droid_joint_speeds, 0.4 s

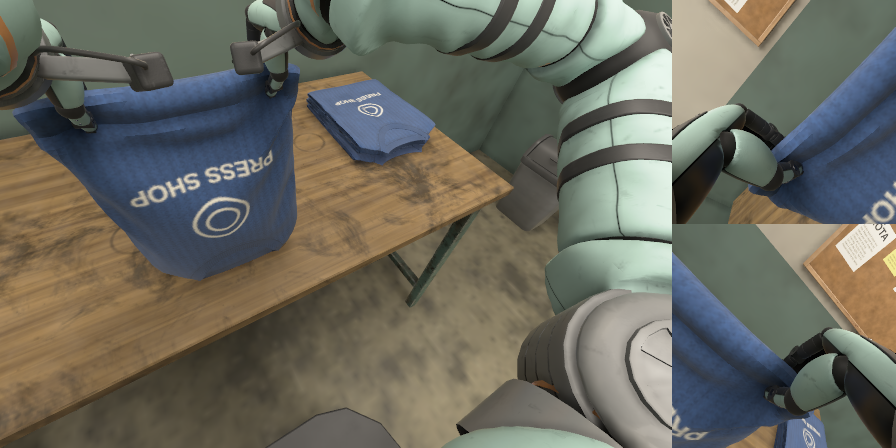R joints 99 74 -52 130 97 -108 111, 494 -163 357, 34 2 -94, 94 3 34, 5, tips 13 29 104, 17 46 105, 3 47 104. L joints 104 42 -53 118 107 -143 141, 491 20 356, 34 1 -94, -94 -3 -34, 4, tips 13 -30 104, 17 -46 105, 3 -47 105. Torso joints 209. Base. Head -30 42. Camera 156 -48 525, 52 -37 -77, -49 -87 8

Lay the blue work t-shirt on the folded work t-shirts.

[-0.01, 0.00, 0.00, -0.01, -0.01, 0.01, -0.01, 1.00, 0.000, 0.000, 0.000, 0.000, 0.000, 0.000, 0.000, 0.000, 0.000, -0.01, -0.01, 0.00, -0.01, -0.01, 0.00, -0.01, 1.00, 0.000, 0.000, 0.000, 0.000, 0.000, 0.000, 0.000, 0.000, 0.000, 0.000, 0.024, -0.042, 0.000, 0.00, 0.00]
